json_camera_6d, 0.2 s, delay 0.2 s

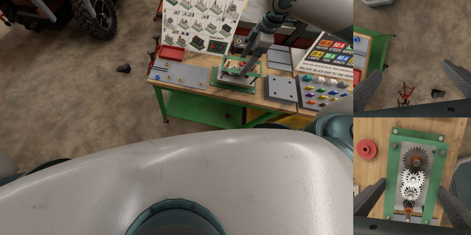R 324 -258 575, 0 36 93, -25 90 -35, 107. L -369 -365 417, 0 36 93, -98 16 -6, 128. Head -10 69. Camera 553, 0 -36 -93
{"right": {"position": [0.324, -0.258, 0.575], "rotation": [0.969, 0.230, -0.087, -0.246, 0.905, -0.348], "gripper": 0.107}, "left": {"position": [-0.369, -0.365, 0.417], "rotation": [0.175, 0.919, -0.354, -0.985, 0.163, -0.064], "gripper": 0.128}, "head": [-0.176, 1.201]}

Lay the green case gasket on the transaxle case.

{"right": {"position": [0.323, -0.253, 0.588], "rotation": [0.969, 0.230, -0.087, -0.246, 0.905, -0.347], "gripper": 0.097}, "left": {"position": [-0.369, -0.365, 0.417], "rotation": [0.175, 0.919, -0.353, -0.985, 0.163, -0.064], "gripper": 0.128}, "head": [-0.176, 1.201]}
